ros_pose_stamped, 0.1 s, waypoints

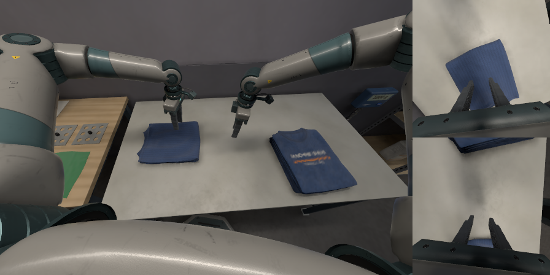R 561 -68 160, -4 6 -100, -100 8 4, 45. L 567 218 159, -5 6 -100, -100 8 5, 45. Base. Camera 129 11 682, 58 8 -81, 14 -99 0
right_pose: {position: {x: 0.5610, y: -0.0679, z: 0.1596}, orientation: {x: -0.678, y: 0.734, z: 0.034, w: 0.006}}
right_gripper: {position: 0.0446}
left_pose: {position: {x: 0.5673, y: 0.2184, z: 0.1594}, orientation: {x: -0.677, y: 0.735, z: 0.037, w: 0.003}}
left_gripper: {position: 0.0446}
base: {forward: 0.0000, left: 0.0000, turn_left: 0.000}

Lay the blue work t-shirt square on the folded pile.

right_pose: {position: {x: 0.5340, y: -0.0459, z: 0.1420}, orientation: {x: -0.589, y: 0.806, z: 0.046, w: 0.008}}
right_gripper: {position: 0.0507}
left_pose: {position: {x: 0.5983, y: 0.2220, z: 0.1413}, orientation: {x: -0.590, y: 0.806, z: 0.046, w: 0.005}}
left_gripper: {position: 0.0507}
base: {forward: -0.0004, left: -0.0001, turn_left: -0.001}
